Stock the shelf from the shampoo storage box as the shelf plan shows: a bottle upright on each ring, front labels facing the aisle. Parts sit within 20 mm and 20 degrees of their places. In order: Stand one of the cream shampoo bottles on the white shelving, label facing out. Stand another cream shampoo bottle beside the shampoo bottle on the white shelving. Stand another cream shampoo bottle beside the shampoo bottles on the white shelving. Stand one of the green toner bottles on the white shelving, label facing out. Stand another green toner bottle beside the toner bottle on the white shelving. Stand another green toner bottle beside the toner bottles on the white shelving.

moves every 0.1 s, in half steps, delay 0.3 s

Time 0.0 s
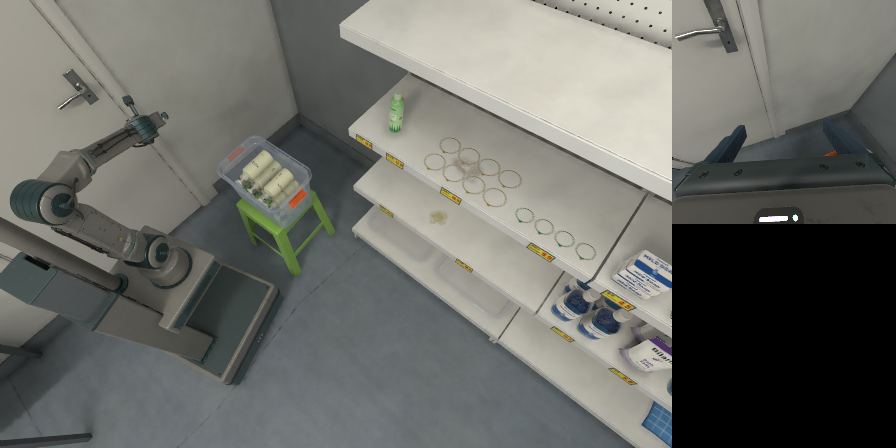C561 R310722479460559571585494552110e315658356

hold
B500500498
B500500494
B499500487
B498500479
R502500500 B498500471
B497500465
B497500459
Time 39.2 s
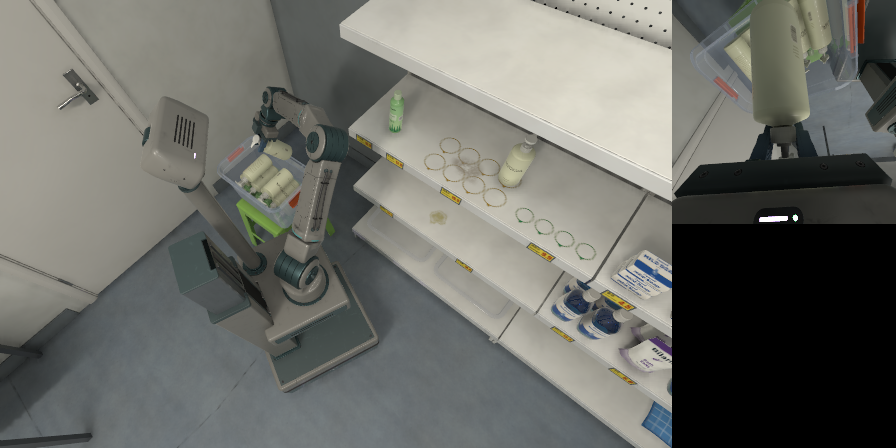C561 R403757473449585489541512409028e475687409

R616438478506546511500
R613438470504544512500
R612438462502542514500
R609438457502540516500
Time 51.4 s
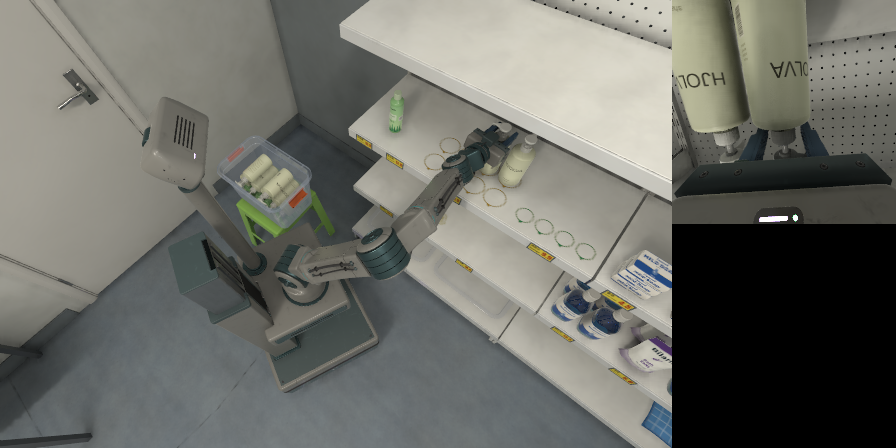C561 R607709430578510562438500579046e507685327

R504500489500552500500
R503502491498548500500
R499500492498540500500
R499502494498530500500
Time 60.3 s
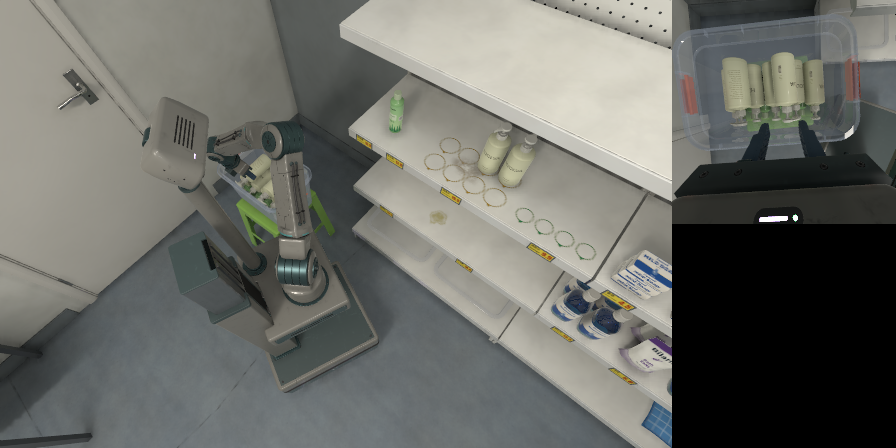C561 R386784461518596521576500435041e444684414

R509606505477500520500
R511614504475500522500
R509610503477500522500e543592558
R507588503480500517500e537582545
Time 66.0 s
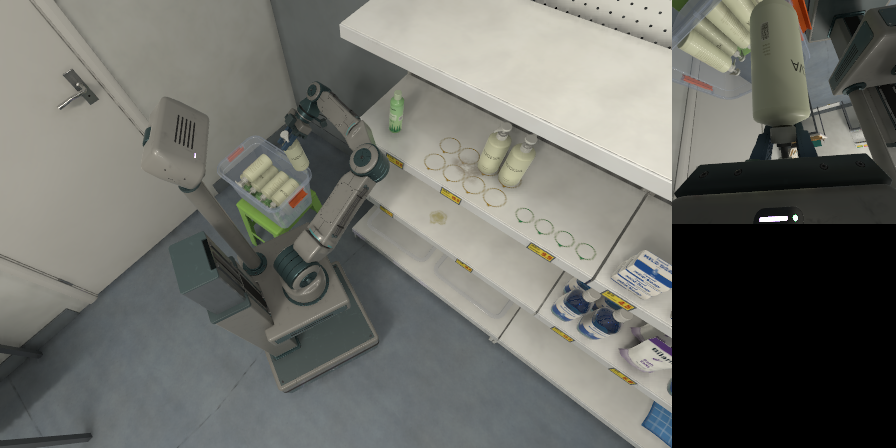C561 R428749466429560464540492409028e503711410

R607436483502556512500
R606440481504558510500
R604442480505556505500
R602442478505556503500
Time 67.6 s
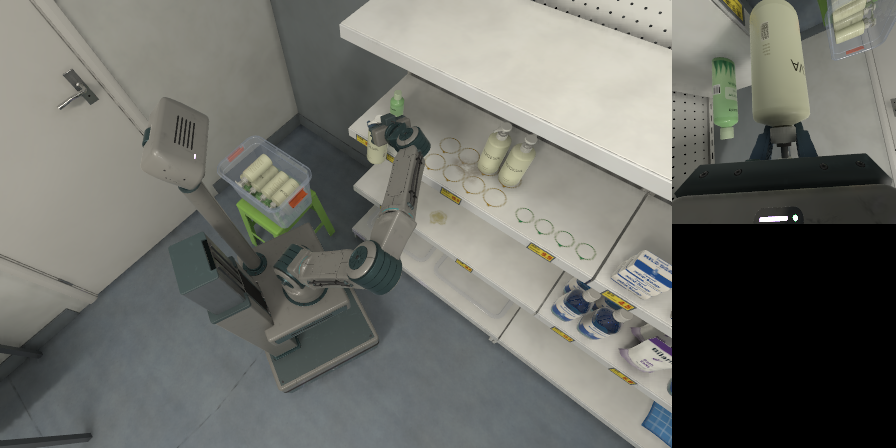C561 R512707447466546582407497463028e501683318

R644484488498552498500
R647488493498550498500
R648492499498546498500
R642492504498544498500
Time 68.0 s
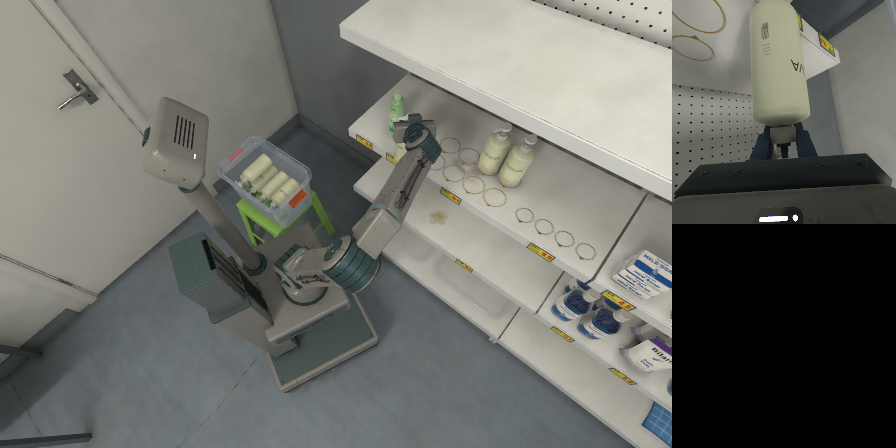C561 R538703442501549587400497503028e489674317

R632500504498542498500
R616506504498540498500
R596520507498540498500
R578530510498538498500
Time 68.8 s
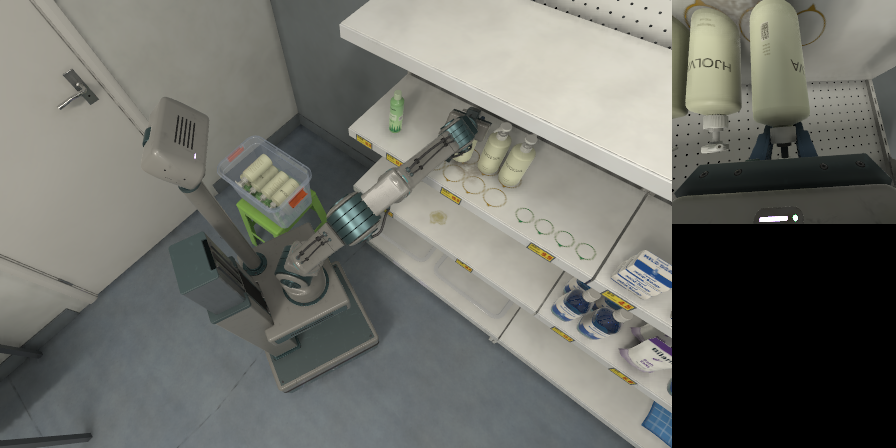C561 R587707443549550571418499558028e491671342

R515506508
hold
hold
R498498500
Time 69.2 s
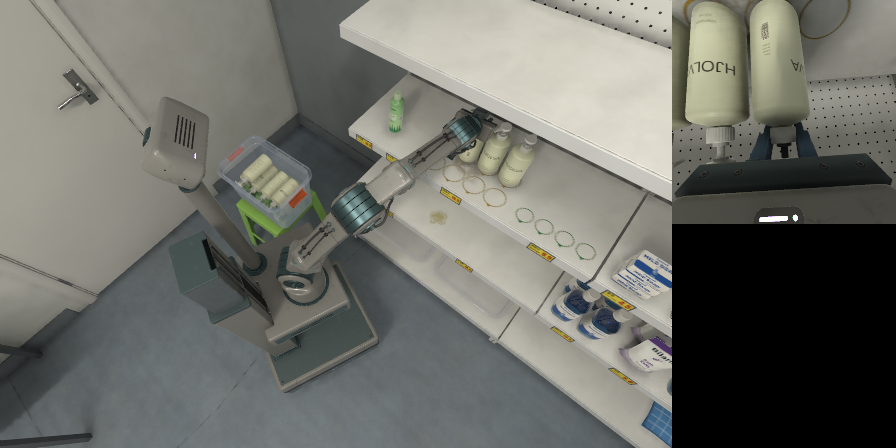C561 R594710445555550567423499564028e494672349

hold
hold
R498496500
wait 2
R498496498500502500500
hold
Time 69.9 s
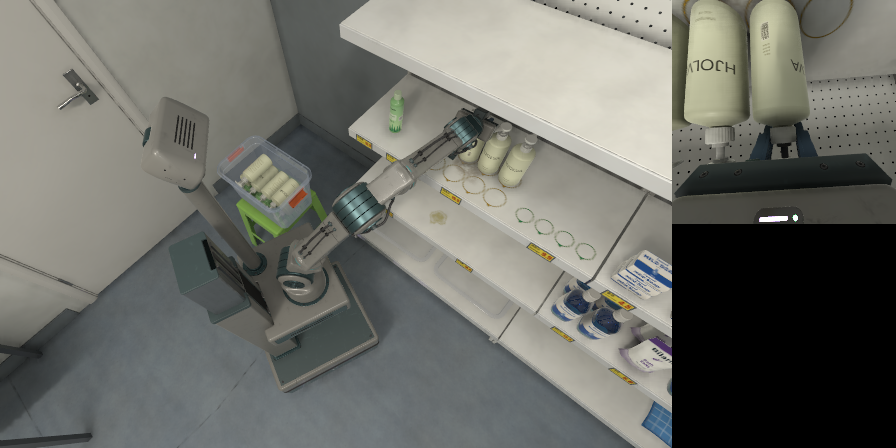C561 R594710445555550567423499564028e495672350

hold
hold
R500500500
R498502500
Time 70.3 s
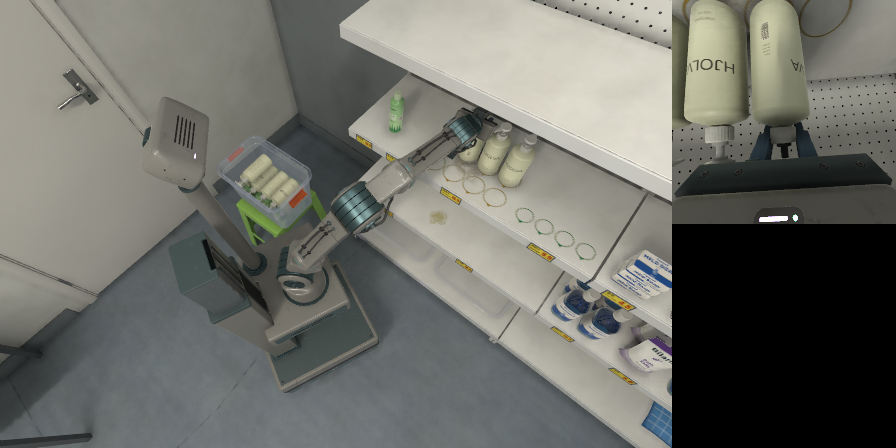C561 R594710445555550567424499564028e494672350

R498506500
R498508498
R498508498
R500506498
R500498500
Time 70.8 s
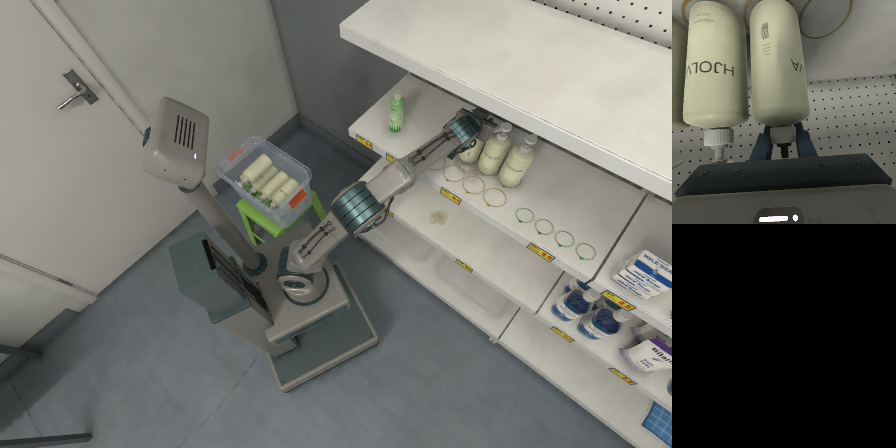C561 R594711445555550566423499564028e494672350

hold
hold
hold
hold
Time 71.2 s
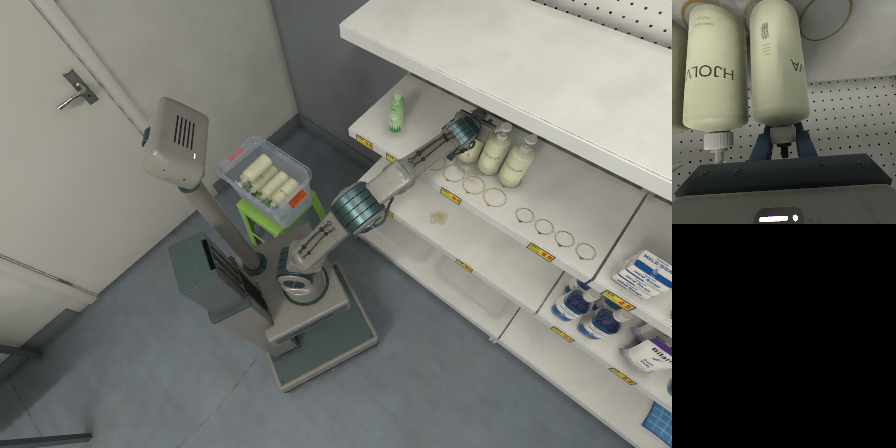C561 R594712445555550566423499564028e494672350

hold
R500500500500500500514
R500500500500500500511
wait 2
R500500498502500498500
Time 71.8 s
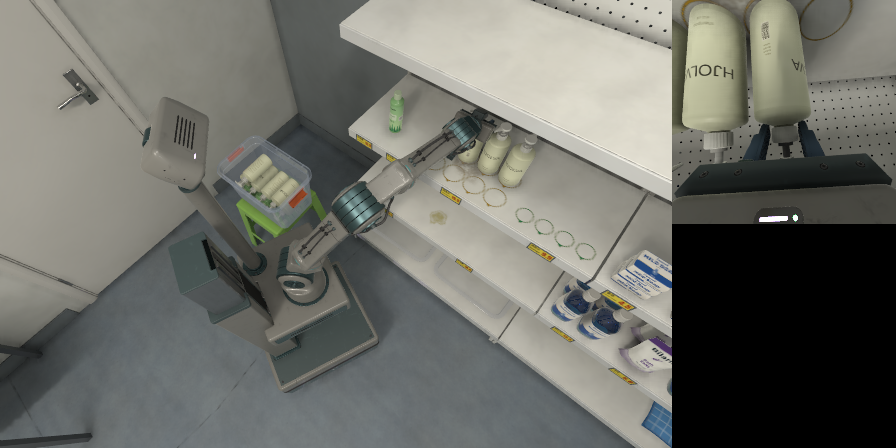C561 R594712445555550566423499564041e494672350

R500496498511504492500
R499492496520508483500
R497490492528514473500
R496488490532520469507
R496488488531528467500
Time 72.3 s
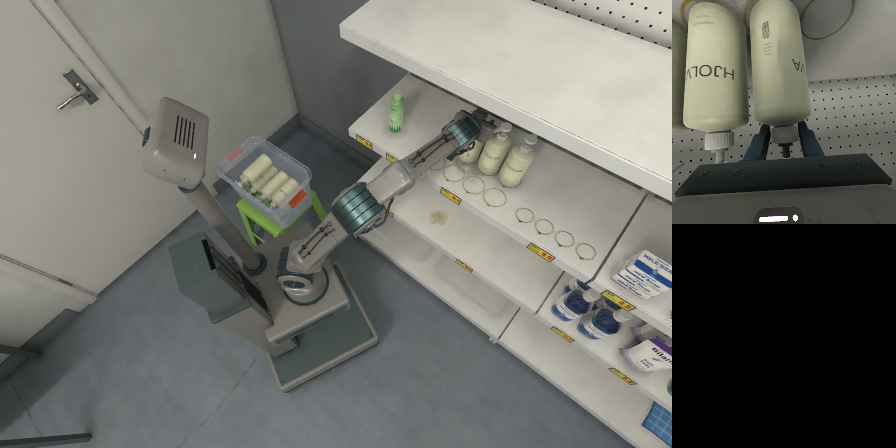C561 R594711445558545568425499566039e494672348

R498490490524536472500
R502492490511546482500e459480571
R504494489505552491500
R506496487500556498500
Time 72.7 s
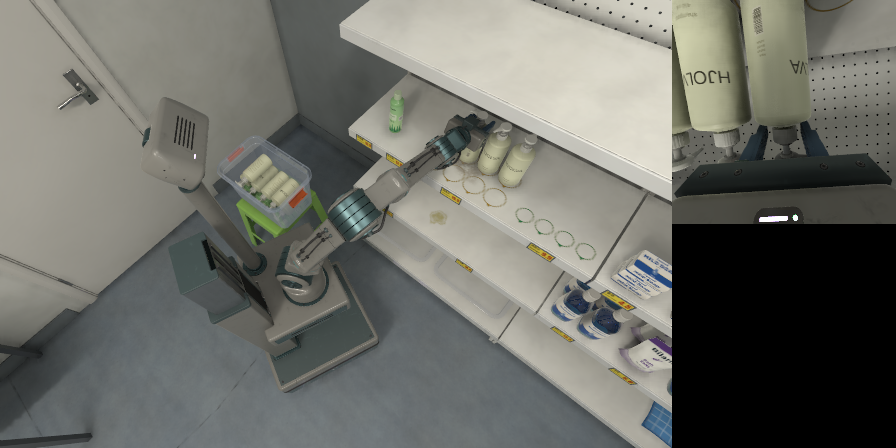C561 R593709443573520565434500575046e492670346

R506498487500558500500
R502498490500560502500
R500502490498560502500
R501502492498556502500
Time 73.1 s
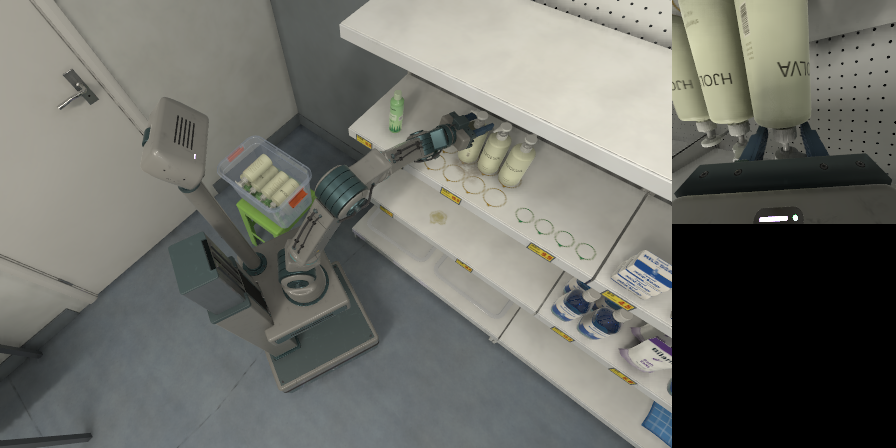C561 R594708442592509538462500593046e485668360

R499502492500548500500
R499502494500538500500
R497500496500526500500
R500500500500514500500
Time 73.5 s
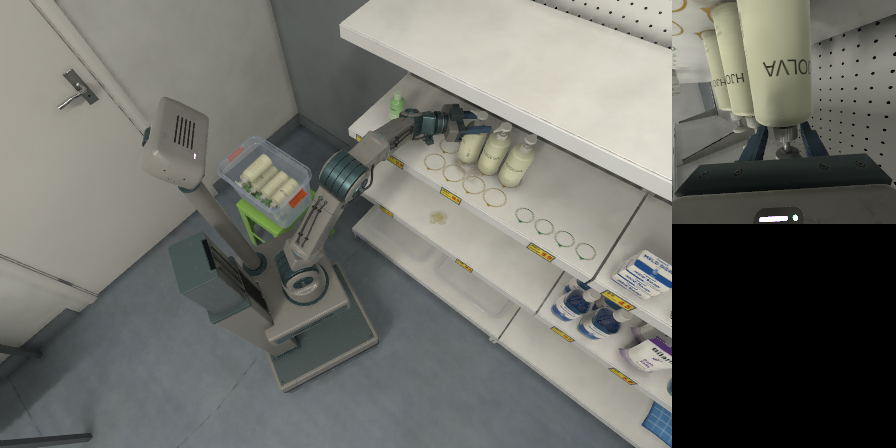C561 R594708439599511499501500600046e488672373

R500498500500504500460
R500500500500500500460
R500498498500500500460
R500500500
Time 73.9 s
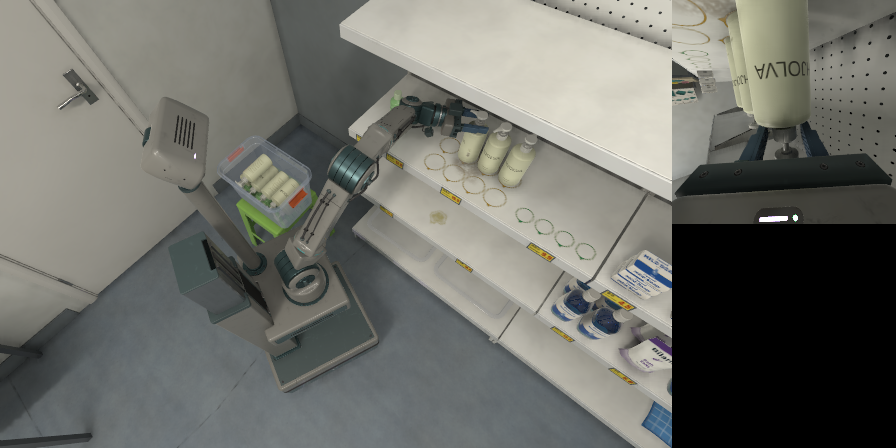C561 R594709439597511479522500598046e491677380

hold
R500500500500500500490
R500498500500496500490
R502494502500486500490
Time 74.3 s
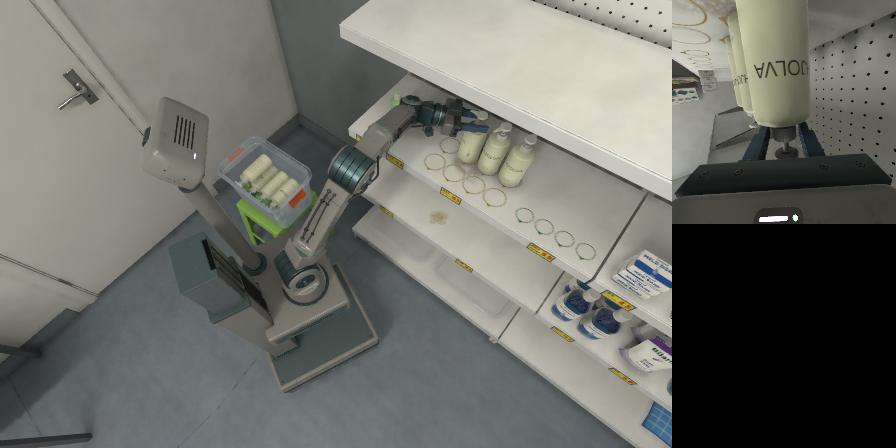C561 R594708438597511479522500598028e491677380

R503490504502476500500
R501490506502466498500
R499492506500458498500
R499496506500452500500
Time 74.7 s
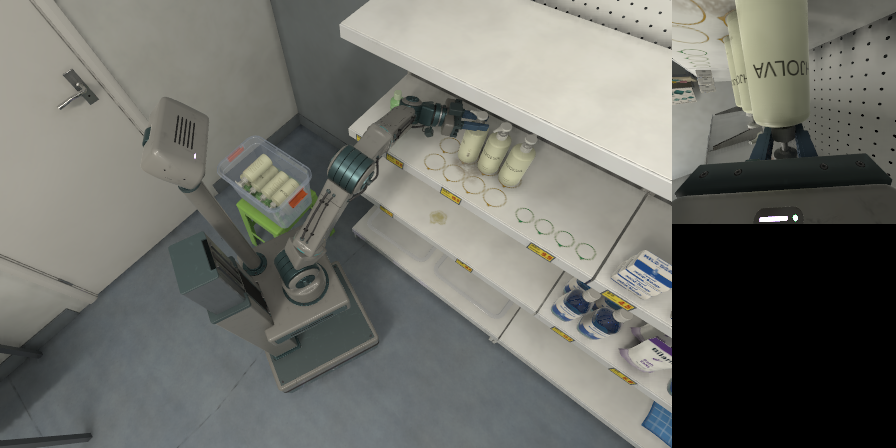C561 R594708439598511482518501598028e490676379

R499496506500450500500
R495496509500450500500e485480446
R495494509500450500500
R495494507500450500500
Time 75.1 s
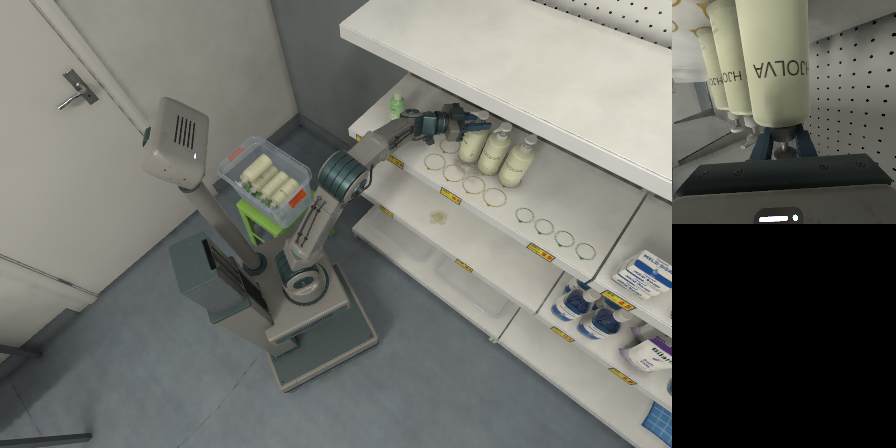C561 R595708440599510510490500600028e485670370

R495496509500450500500
R493498509500450500500
R493500509500450500500e565534401
R491496507502450500500
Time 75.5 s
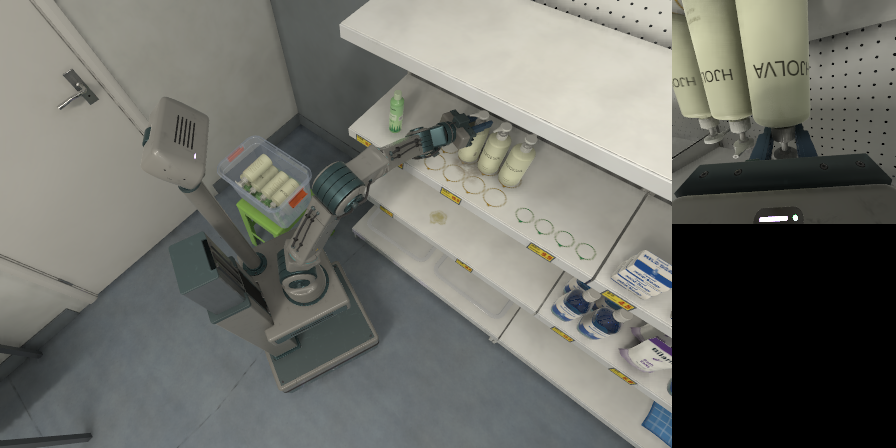C561 R594707442588511547453500588028e485667356

R493492507502450498500
R495490505502452498500
R496486501504458497500
R498484498504466497500
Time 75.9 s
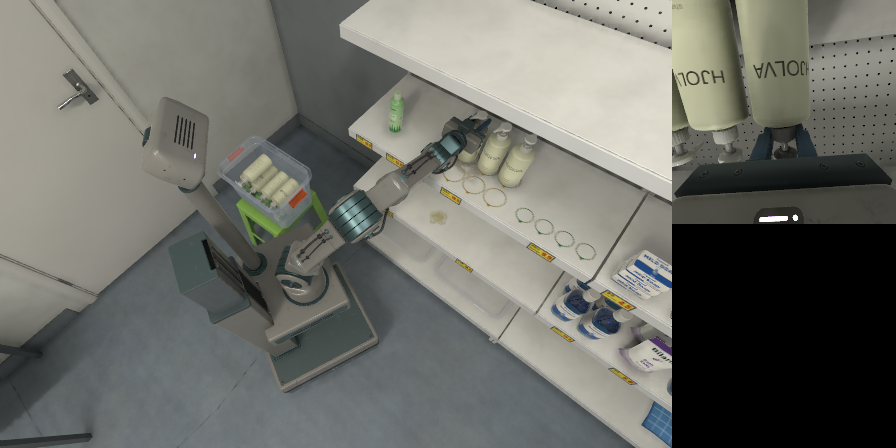C561 R592708444570512571429500570028e495673341

R498488498504476497500
hold
R498494500502496500500
R498494500
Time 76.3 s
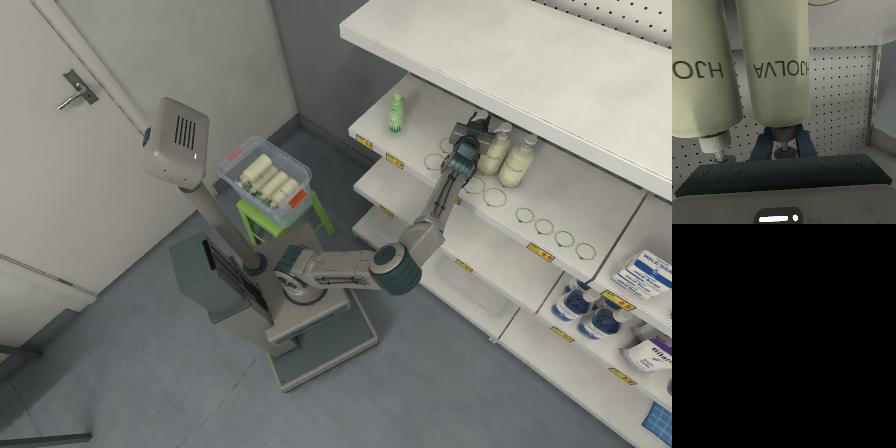C561 R591708444547512588412500547028e515697320

hold
hold
R500502498
R500508498
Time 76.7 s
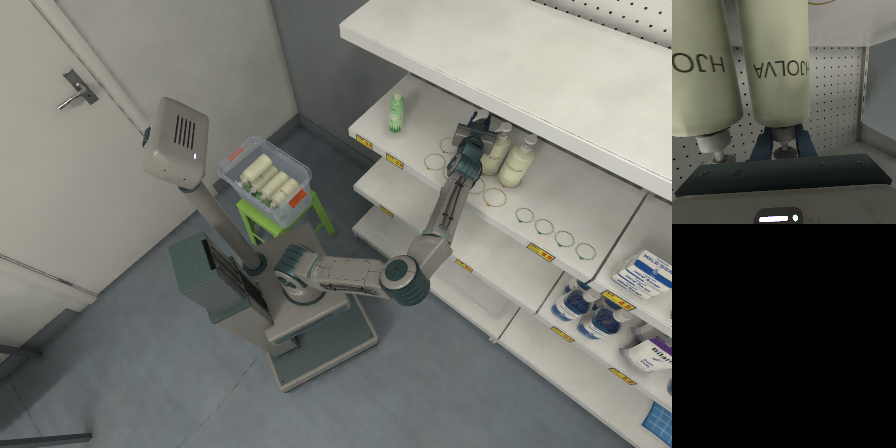C561 R591707444542511590409500542028e520704317

hold
R500502500500500500515
R498498500500500500513
hold
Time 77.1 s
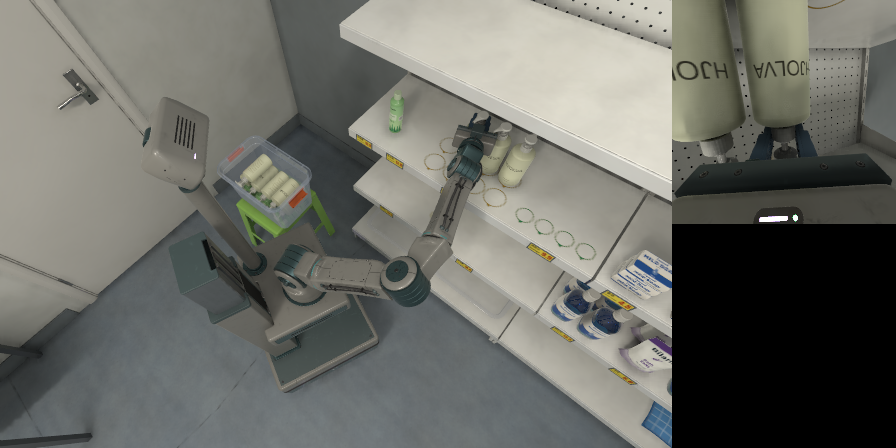C561 R591709444542511590409500542028e520704317

R500502500
R499502496
R490498473
R476494447
R464490423
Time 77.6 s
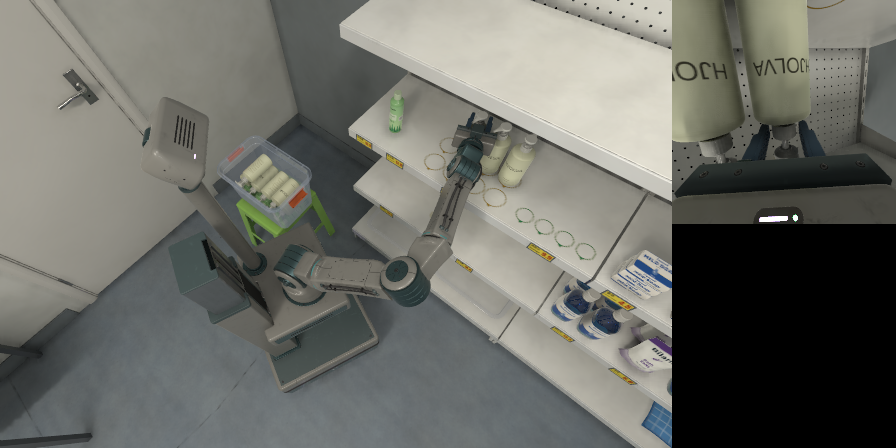C561 R591709444542511590409500542041e520704317

R454492416
R430500428500502500500
R401512451498504500500
R378524481486502500500
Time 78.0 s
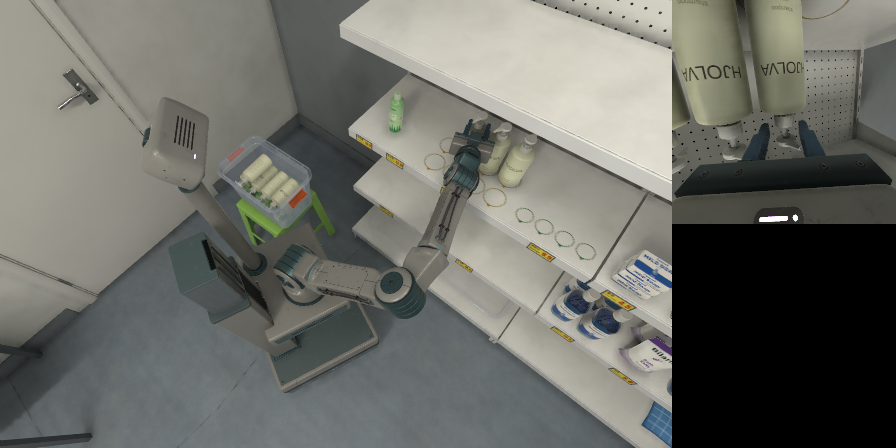C561 R587708435542511590409500543041e515704308

R370534500474500500500
R366540513459496498500
R366544521451492500500
R369546527449488498500
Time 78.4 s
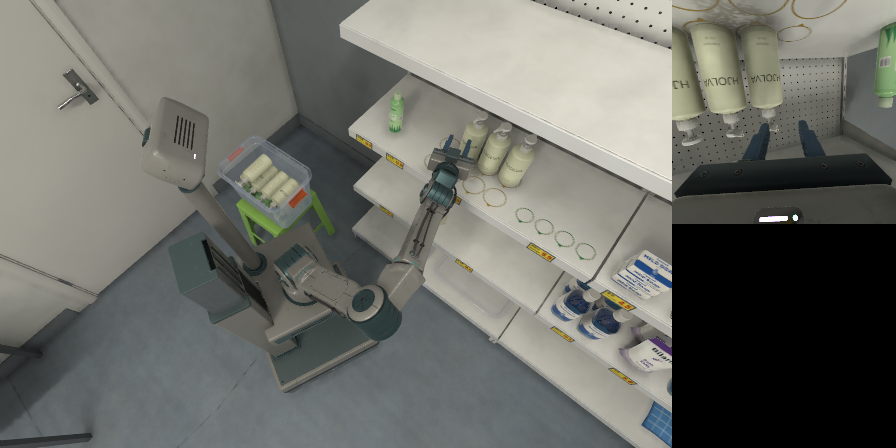C561 R569709424544513589410502544041e498693297

R369548533451484498500
R371548540457476495500
R372546546465470493500
R375544552473462494500
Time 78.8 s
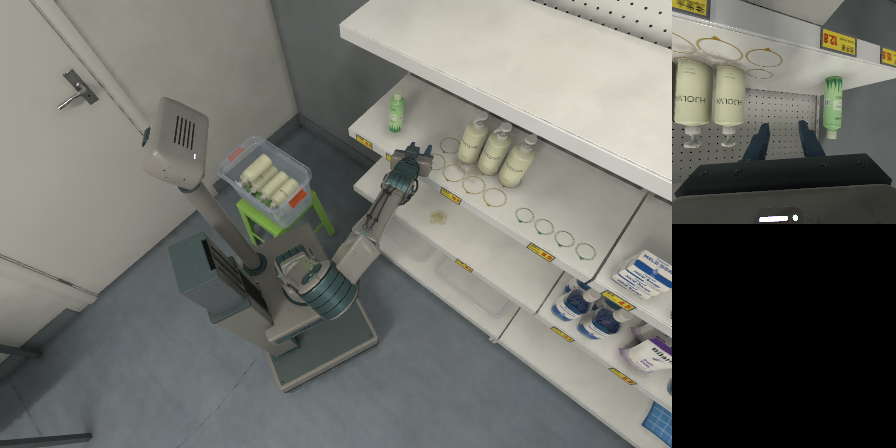C561 R542717428541539583409515538041e475673305

R373542558479456493500
R378542562485452494500
R376544562487448494500
R376544562489446496500
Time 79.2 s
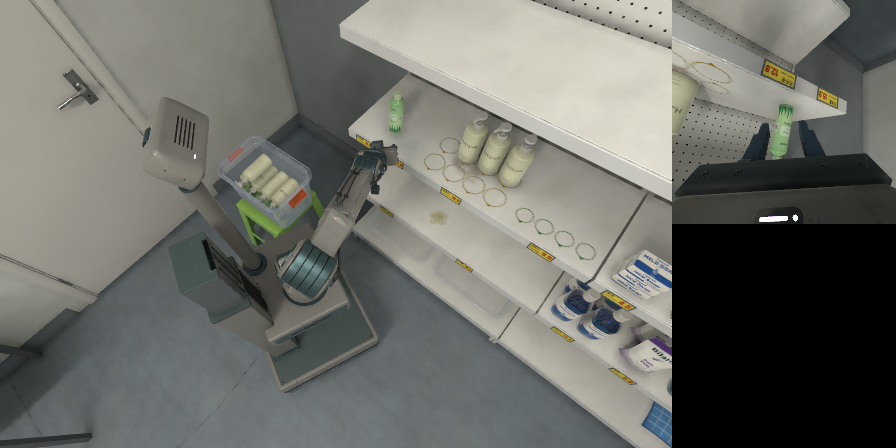C561 R516726437527558576405526514041e469667314

R378544562491444495500
R377544558491442493500
R379546553491442491500
R380544545490444489500
